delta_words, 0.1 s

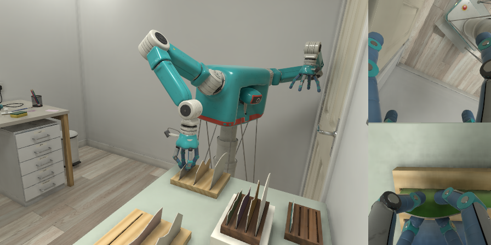R 26 389 776, -3 100 -4, 95 4 31, 19, tips 0 -16 123, 17 0 123, 0 16 123, -17 0 123. L 676 131 1266, 0 100 0, -70 0 -71, 126, tips 0 73 123, 73 0 123, 0 -73 123, -73 0 123. Base. Camera 451, 1 28 96, 100 -5 0

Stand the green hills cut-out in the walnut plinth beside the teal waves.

R left 2 up 1 away 1 close 9t500505500i494500500m500495500r506500500 L right 0
